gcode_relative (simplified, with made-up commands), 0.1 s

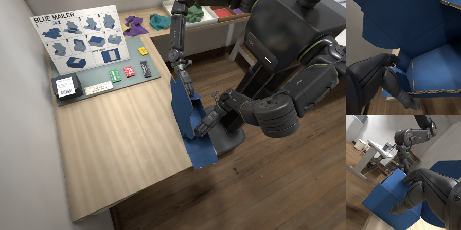R 387 -75 882, 2 51 -86, 4 86 52, 73, tips 12 -3 105, 18 81 105, 3 82 105, -11 82 103, -24 82 89. L 397 121 846, 8 2 -100, -96 -28 -8, 81, tips 13 20 97, 17 -100 98, 3 -100 99, -10 -100 96, -24 -97 79. Base. Camera 752 354 1597, -28 -41 -87, -90 42 9

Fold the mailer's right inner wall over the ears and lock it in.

T1 G91 G1 X-3.2 Y4.8 Z-3.7 A-1.0 B-0.1 C-2.0 S72.2
T1 M100 (index) -0.1 -1.8 -0.7
